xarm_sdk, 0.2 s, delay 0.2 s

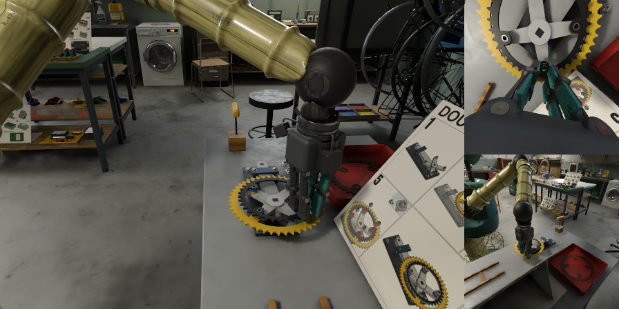R 519 -596 966, 0 0 -100, 83 -55 0, 17. Base. Camera 75 -714 1312, 74 47 -48, 53 -85 0
arm.set_servo_cartesian([519.1, -596.1, 966.3, 180.0, 0.2, 56.5])
arm.set_gripper_position(131)
base.move(0.0, 0.0, 0.0)

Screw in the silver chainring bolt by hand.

arm.set_servo_cartesian([531.6, -596.6, 966.8, 180.1, 0.0, 110.6])
base.move(-0.2, 0.0, 0.0)
